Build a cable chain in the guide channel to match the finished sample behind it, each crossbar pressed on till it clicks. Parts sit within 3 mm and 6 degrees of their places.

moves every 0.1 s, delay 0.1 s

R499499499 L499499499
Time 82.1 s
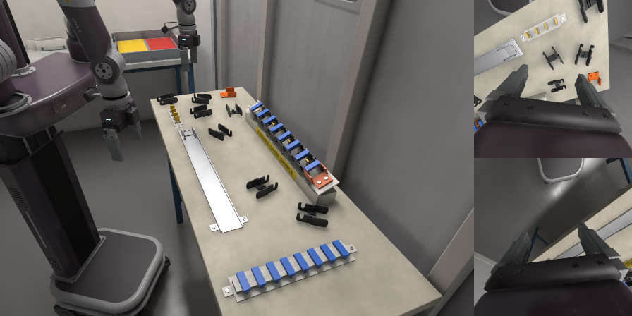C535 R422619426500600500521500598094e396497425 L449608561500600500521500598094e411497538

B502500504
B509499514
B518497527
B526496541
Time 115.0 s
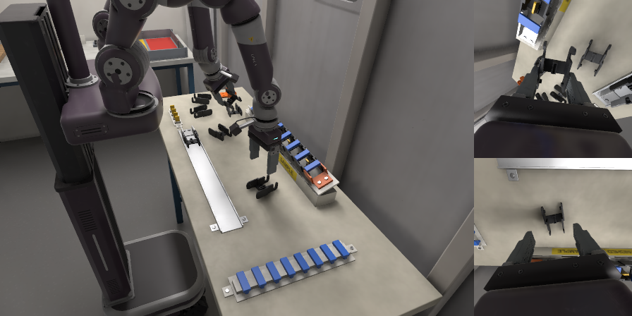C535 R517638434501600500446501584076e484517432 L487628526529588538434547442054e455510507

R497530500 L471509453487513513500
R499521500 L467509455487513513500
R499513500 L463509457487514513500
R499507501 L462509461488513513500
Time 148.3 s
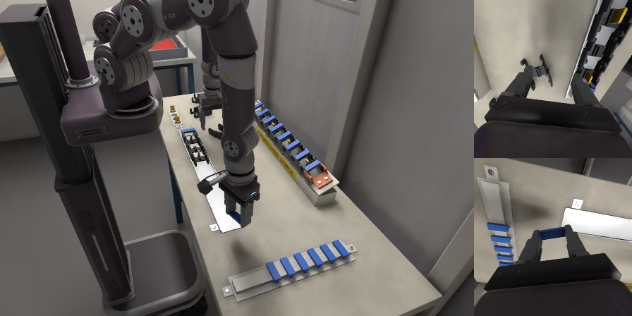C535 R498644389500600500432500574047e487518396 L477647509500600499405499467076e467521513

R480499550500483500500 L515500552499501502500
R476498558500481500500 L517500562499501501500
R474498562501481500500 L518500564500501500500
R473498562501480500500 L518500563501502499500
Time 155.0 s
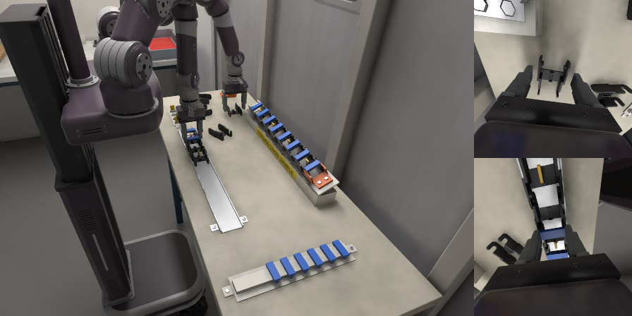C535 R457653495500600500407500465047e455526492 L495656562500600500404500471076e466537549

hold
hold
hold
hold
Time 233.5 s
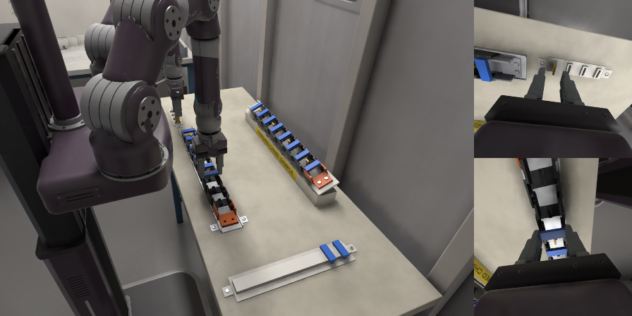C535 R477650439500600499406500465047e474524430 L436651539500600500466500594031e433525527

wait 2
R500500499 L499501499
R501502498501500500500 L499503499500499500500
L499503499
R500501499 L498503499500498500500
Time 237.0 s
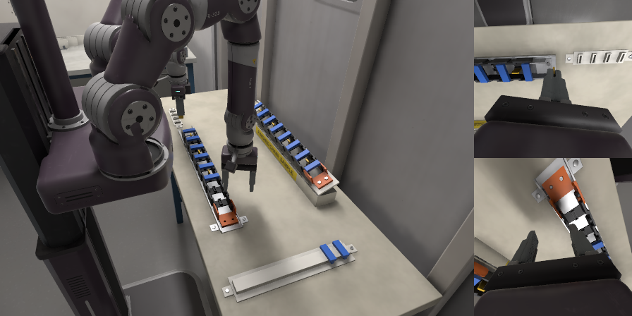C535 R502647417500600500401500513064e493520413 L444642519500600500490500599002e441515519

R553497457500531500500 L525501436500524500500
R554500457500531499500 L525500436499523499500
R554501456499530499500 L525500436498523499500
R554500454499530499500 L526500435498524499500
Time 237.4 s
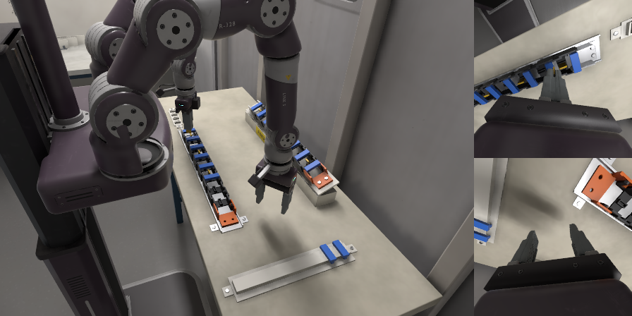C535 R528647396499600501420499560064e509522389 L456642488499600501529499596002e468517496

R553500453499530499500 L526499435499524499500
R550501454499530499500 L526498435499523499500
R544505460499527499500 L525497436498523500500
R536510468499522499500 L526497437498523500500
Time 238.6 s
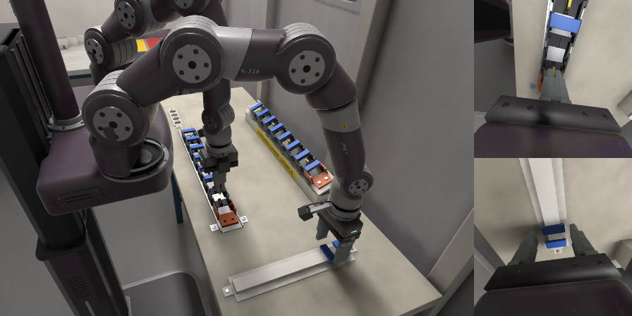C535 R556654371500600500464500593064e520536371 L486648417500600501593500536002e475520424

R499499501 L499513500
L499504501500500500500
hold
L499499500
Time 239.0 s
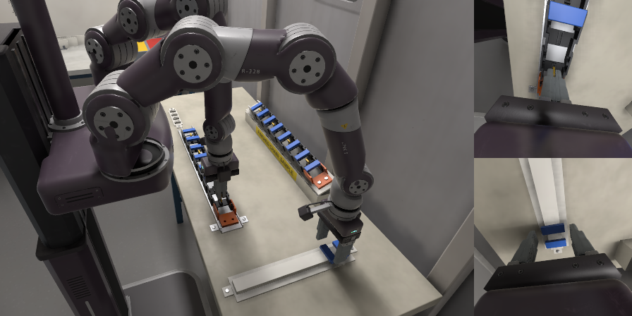C535 R556654372500600500464500593064e520536371 L486653417500600500594500535002e477526422

hold
hold
R499498502 L498499501
L498499502
hold
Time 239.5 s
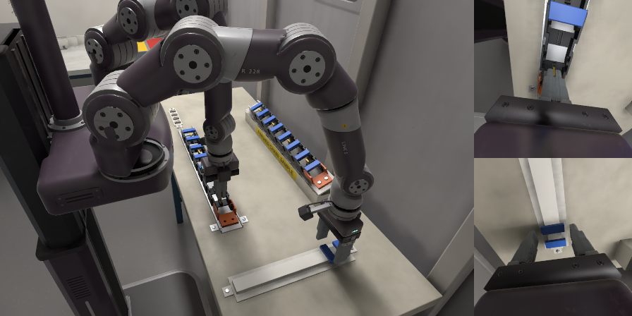C535 R556654372500600500464500593064e520536371 L486652417500600500594500535002e477526422

R498499501
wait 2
R499500500500501500500 L499500500
R498501500 L499501500
R498502500 L499501500
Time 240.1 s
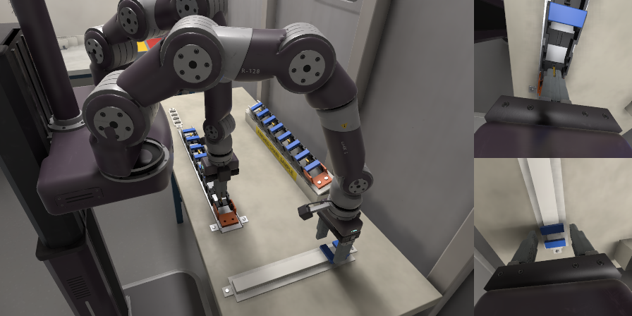C535 R556654372500600500464500593064e520536371 L486653417500600500593500535002e477526422

R498503500 L498501501
R498503500 L498501501
R498503500 L499502501
R498503500 L499503500
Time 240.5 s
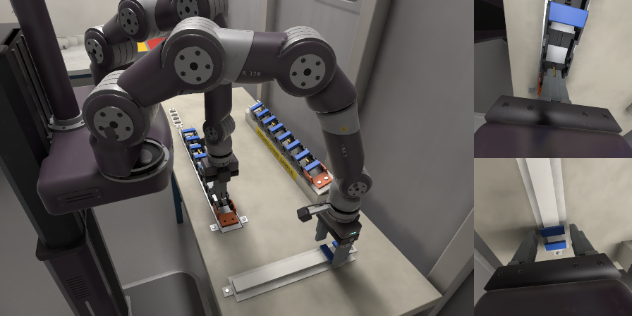C535 R555655372500600500465500594064e521537371 L486653417500600500594500535002e477527422

R499503500 L499503500
R499503500 L499503501
R499502500 L499504501
R499501500 L499503501
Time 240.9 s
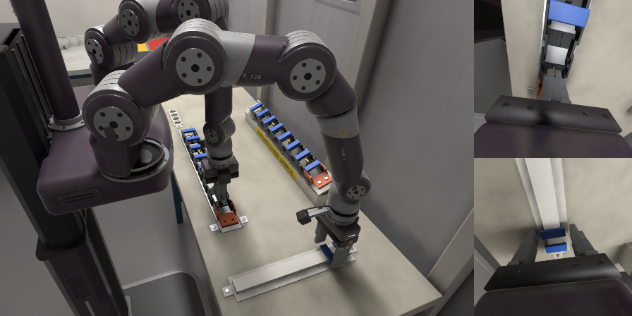C535 R555658371500600500465500594064e521539371 L486655417500600500594500535002e478529421

L499501500
L499501500
R498499501
R499499500 L499499500
hold
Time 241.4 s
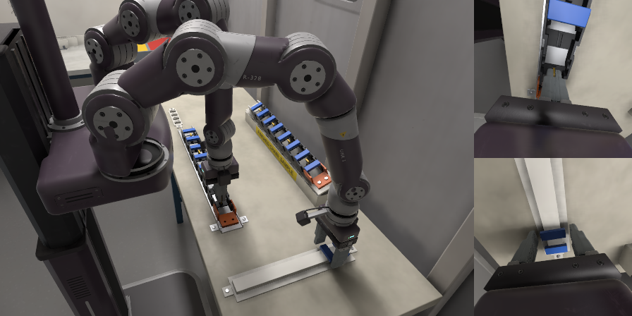C535 R555658371500600500465500594064e521539371 L486656417500600500593500535002e478529421

hold
hold
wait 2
R499499501500500500460 L499499501500500500515
R499499501500500500460 L499500501500500500509
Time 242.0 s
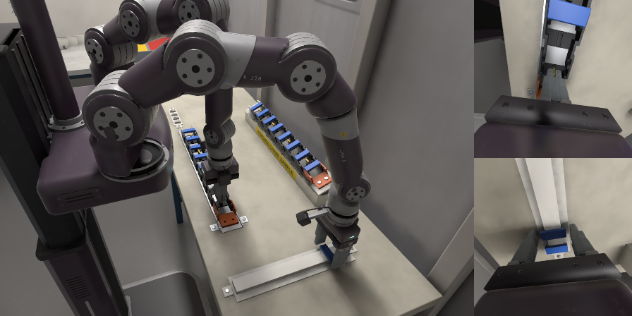C535 R555658371500600500465500594063e521539371 L486656417500600500594500535002e478529421

R499499501500500500460
R499499500500500500490
R499498500500500500490
R498492501500500500490 L498492500
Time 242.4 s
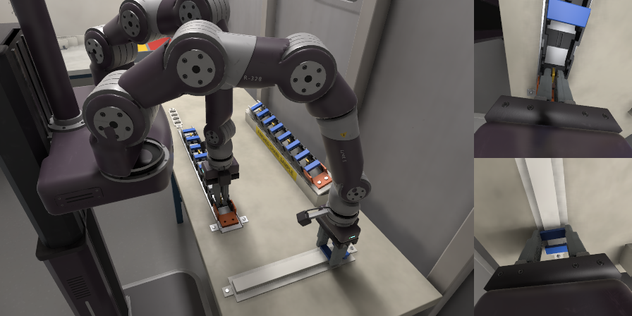C535 R555658371500600500465500593047e521540371 L486656417500600500594500535011e478529421

R498483502 L498483500
R489473508500494500500 L498471502
R477467516500487500500 L498459505
R463472525500479500500 L494451514
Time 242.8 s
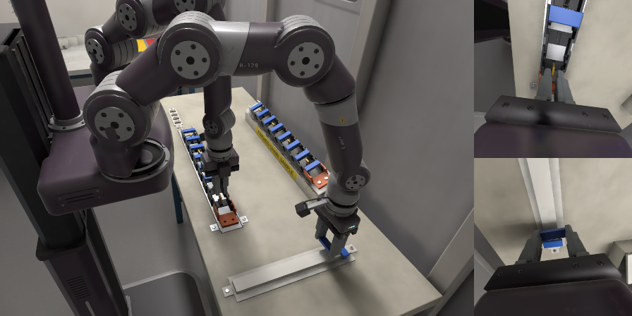C535 R553650374500600500459500591047e519533372 L486647417500600500594500535011e476523423

R450484533500471501500 L489449525500500500540
R445493537500468501500 L486459538500500500540
R445497540500467501500 L484473550500500500538
R446499540500467501500 L483485557
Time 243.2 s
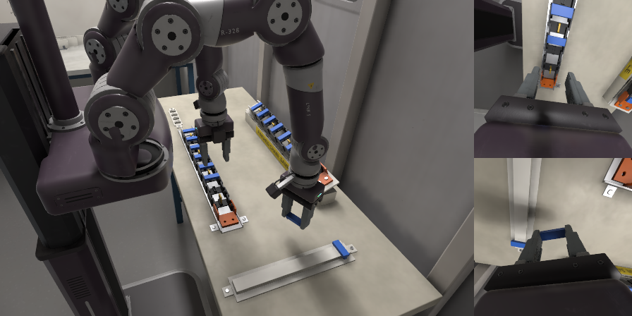C535 R532644388500600500425501566047e511521382 L482628430501600499594500535051e467504434

R446499538500467501500 L480493560
R445498537501467501500 L479497561
R444499537501467501500 L479499562
R445501537500467501500 L478498561
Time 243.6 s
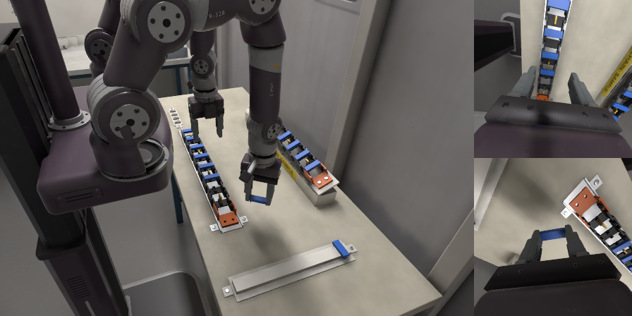C535 R510643405500600500403500523047e500517397 L474625456501600500593499536064e465498453

R447502538500467500500 L479496561
R452504534500470500500 L481496561
R459506528500474500500e452511506 L482496561
R472511518500483500500e463515496 L483495560
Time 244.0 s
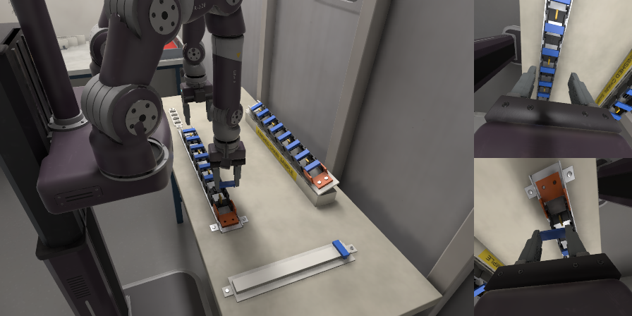C535 R489645421500600499403499477047e486517413 L465626482501600498593500536064e461499478

R484513508500491500500 L483495558
R494510503501496500500 L486495554e470500526
L488496549
L491495538
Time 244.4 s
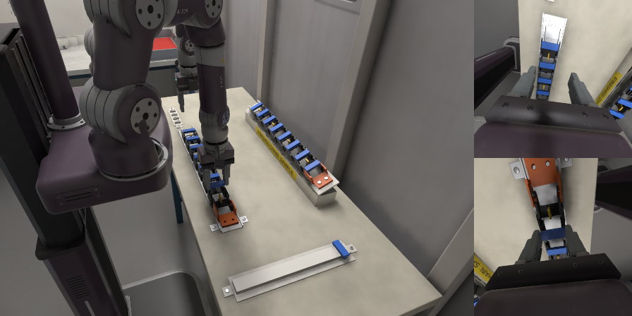C535 R483649425500600500406500465047e476523414 L457626505500600500593500535064e452500496

L494495526
L495498513
L497500504
hold
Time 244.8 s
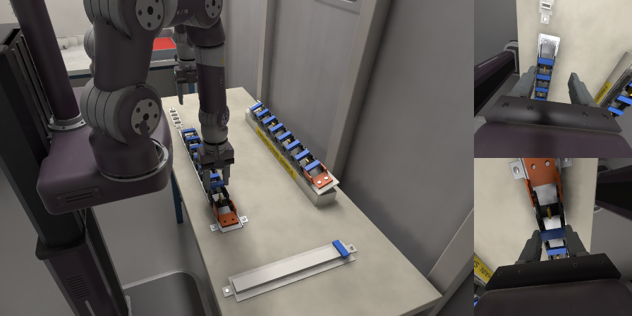C535 R483649425500600500406500465047e476523413 L455625515500600499593500536064e445500502

Re501500500 Le486507479
L499499499
hold
hold
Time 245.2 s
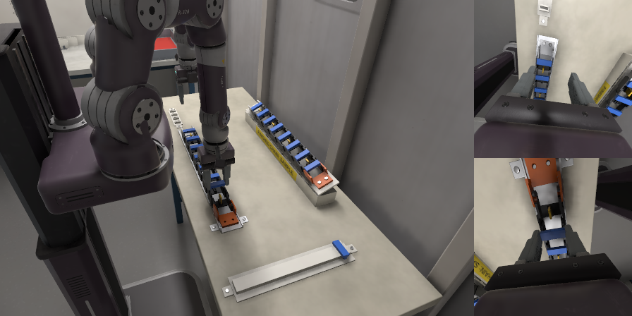C535 R483649425500600500406500465047e476523414 L455625516501600500593499536064e443501499

hold
hold
hold
hold
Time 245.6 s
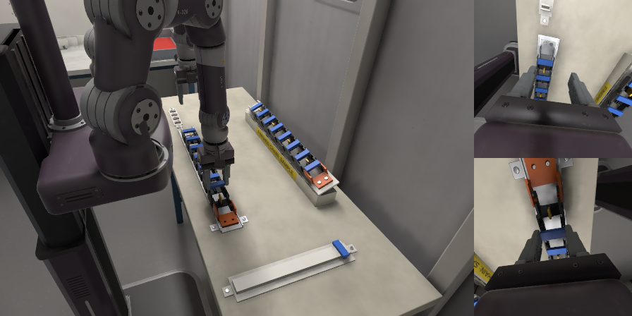C535 R483649425500600500406500465047e476523414 L455625515500600500593500536064e442502497

R500500497 L500499496
hold
hold
hold
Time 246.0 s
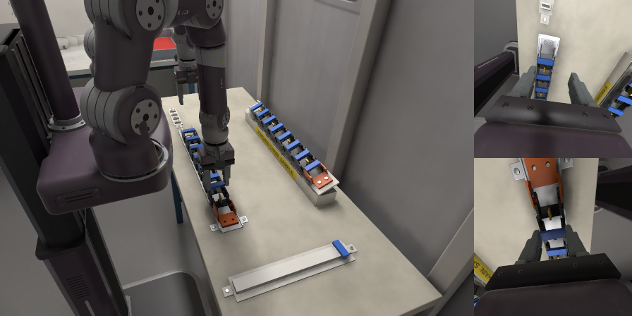C535 R483649424500600500406500465047e476523413 L455625515500600500593500536064e442502497

hold
R500500499
R500502499 L499499498
R500503499
R500502499
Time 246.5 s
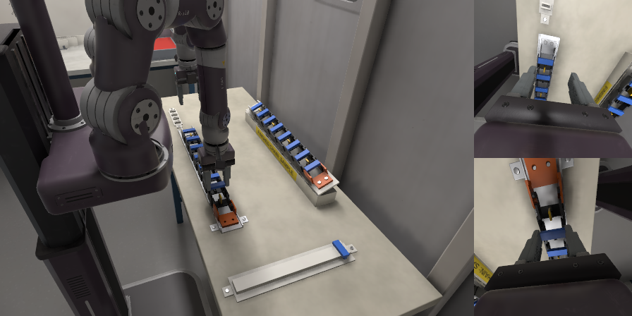C535 R483650424500600500406500465047e476524414 L455625514500600500593500536064e442502497

R499502499
R499502499e499504497 Le500500501
R500503499e498504496 Le500500502
R500503499e499505497 Le500500502
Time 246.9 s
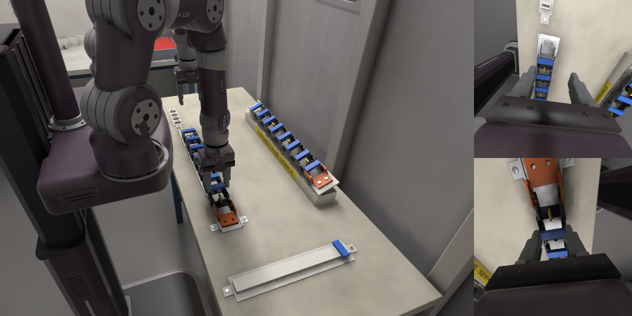C535 R483652425500600500406500465047e476526413 L455625514500600500593500536064e442502497

R499503499e500505498 Le500500502
R499504499
R500504499
R500503499
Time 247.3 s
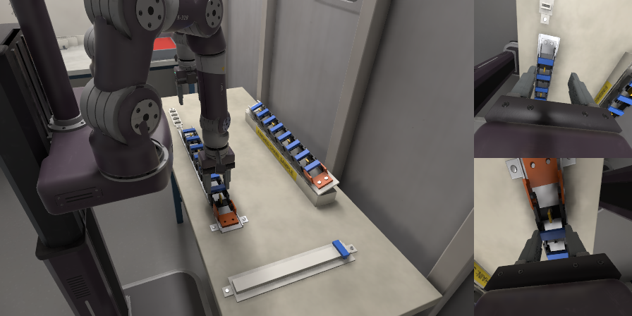C535 R483653425500600500406500465047e476527413 L455625514500600500593500536064e442501498

R500503499
R500504499
R500499499
hold
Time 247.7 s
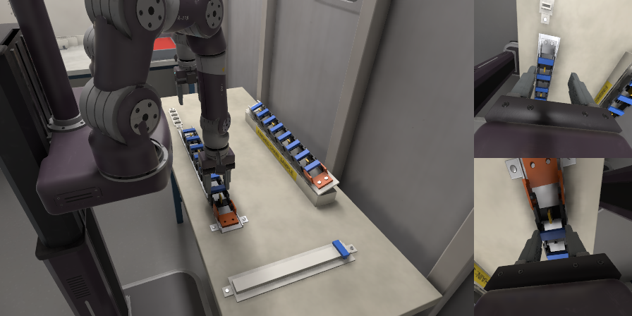C535 R483653424500600500406500465047e476528413 L455625514500600500593500536064e442501498

hold
hold
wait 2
R499500499500500500517
hold
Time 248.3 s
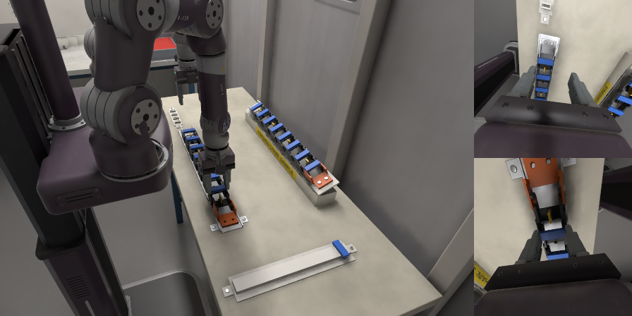C535 R483653425500600500406500465047e476528413 L455625514500600500593500536064e442501498

hold
hold
R501497498500501500500
R504489496500502500500
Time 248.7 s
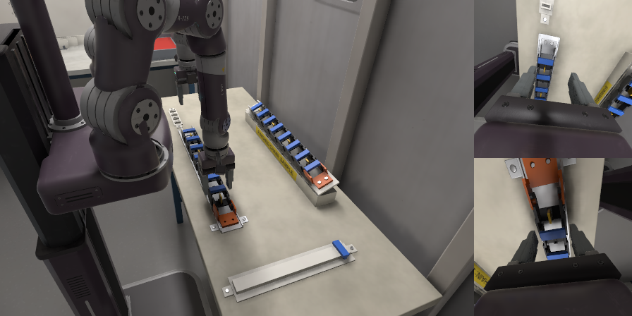C535 R483654425500600500406500465064e476528413 L455625514500600500593500536064e442501498

R511482492501506500500
R527483483501515500500
R543489474500524500500
R552495468499529500500
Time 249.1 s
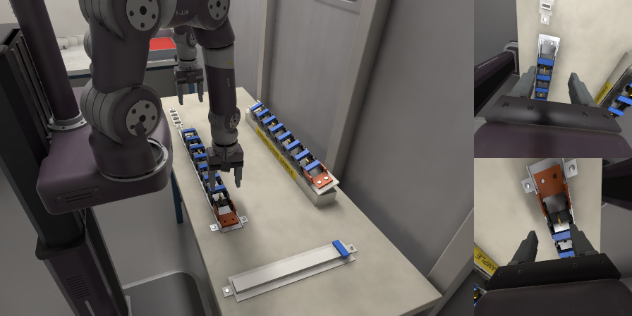C535 R492647420500600501402500480064e479523408 L454625514500600500593500536064e442501498

R555499466499531500500
R555501465499531500500
R554500465499530499500
R555499464499531499500
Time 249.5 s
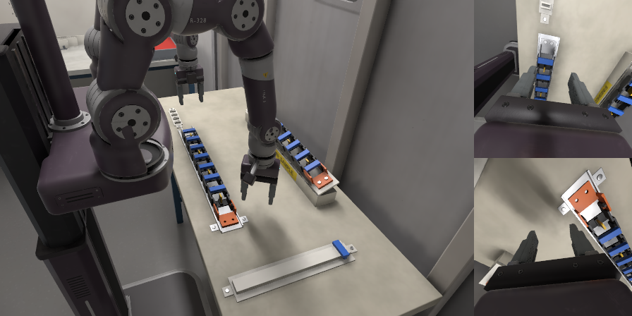C535 R515647406499600501403499525064e494523396 L455625514500600500593500536064e442501498

R556499464499531499500
R557500464499531499500
R556501465499531499500
R555501465499531499500
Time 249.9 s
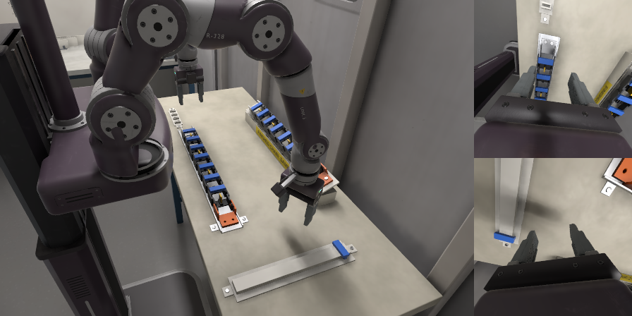C535 R539647390499600501425498566064e505528384 L455625514500600500593500536064e442501498

R552503467499529499500
R546506471499525499500
R537510477499520499500
R521514487499513499500
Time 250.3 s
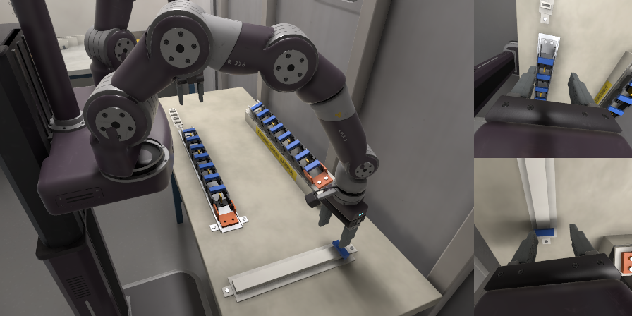C535 R560649377499600501456499590064e515537375 L455625514500600500593500536064e442501498

R509515494499506499500
R502509498
hold
hold
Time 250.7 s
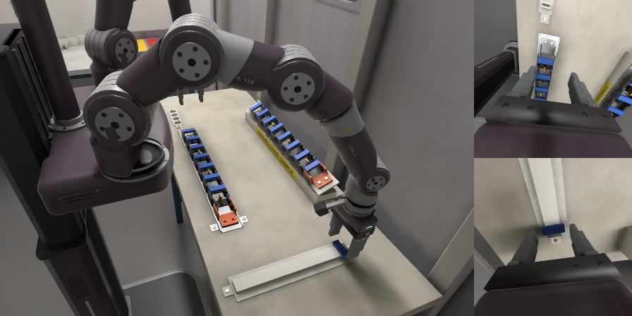C535 R564654375499600500464500593064e518545373 L455625514500600500593500536064e442501498

hold
hold
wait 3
R499502500
R499506499
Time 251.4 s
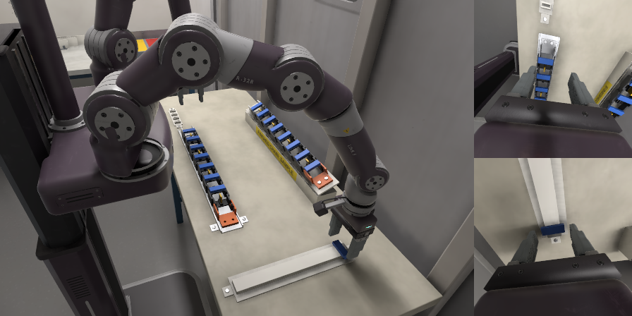C535 R564654375500600500464500593064e518545373 L455625514500600500593500536064e442501498

R499508499
R499508499
R499506500
R499503500500500499460
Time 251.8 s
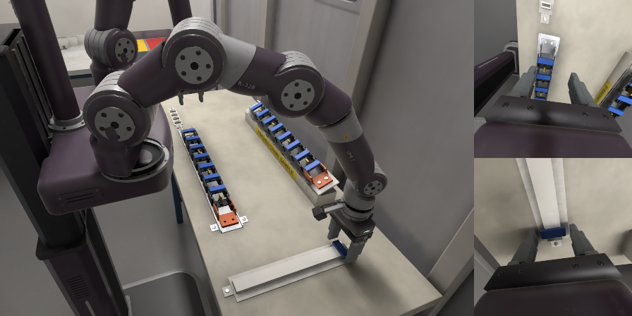C535 R564658375500600500464500593064e519547373 L455625514500600500593500536064e442501498

R498501500500500500460
R498499499500500500460
R499499499500500500490
R499498500500500500490
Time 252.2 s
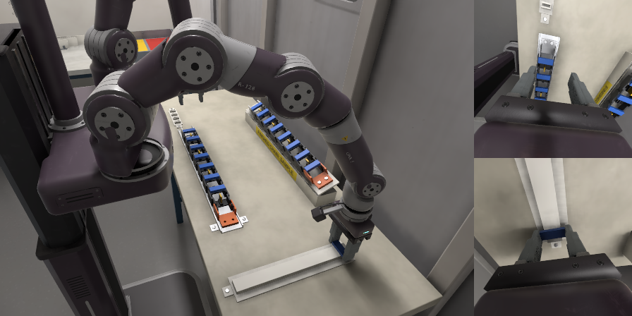C535 R564658375500600500464500593047e519548373 L455625514500600500593500536064e442501498

R499490500500500500490
R497481500500499500500
R487471504500493500500
R475466510500486500500
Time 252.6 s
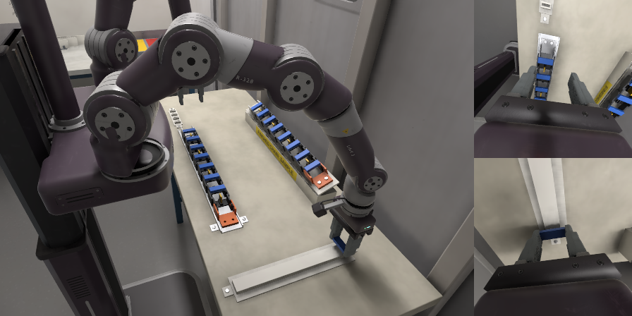C535 R563653375500600500462500593047e518544373 L455625514500600500593500536064e442501498

R460472517500477501500
R449484522500470501500
R443494525500467501500
R441499526500466501500
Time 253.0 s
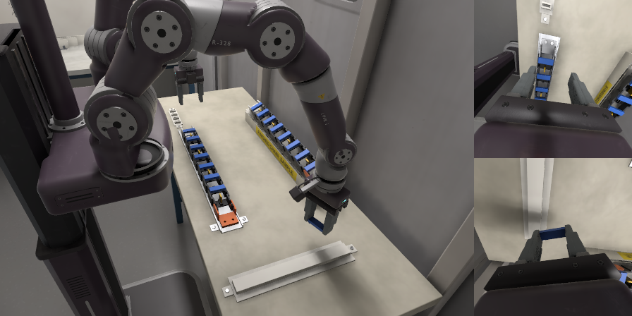C535 R546643383501600500432501573047e509529377 L455625514500600500593500536064e442501498

R441500526500466501500
R442499526500466501500
R442499526501466502500e473489519
R442500525501466502500e473493520
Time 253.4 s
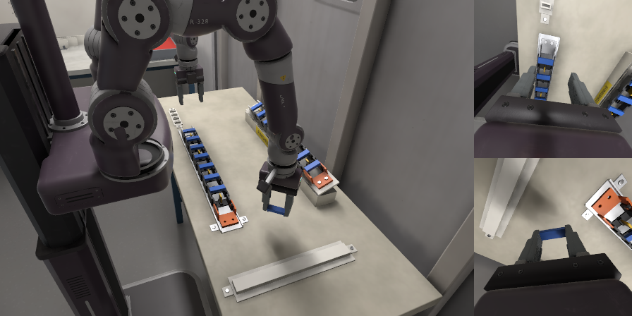C535 R521643395501600499405501530047e498521386 L455625514500600500593500536064e442501498

R443503524501467501500e473496522
R445505524501468501500
R451507521500472501500
R461509517500477501500e475507516 Le500500501
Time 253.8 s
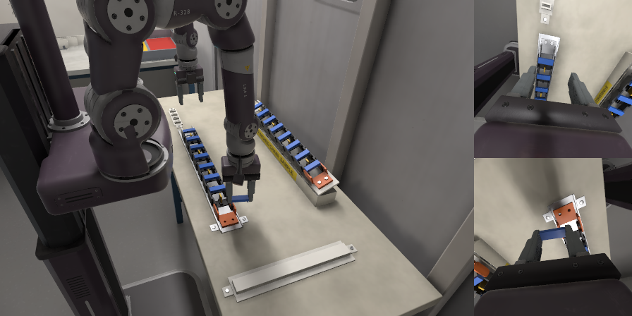C535 R497645406500600500401500483047e486519396 L455625514500600500593500536064e442501498

R476512511501485501500e481513507 Le500500502
R488513505501493500500e491514503 Le500500502
R496508502e497509502
Re499503500
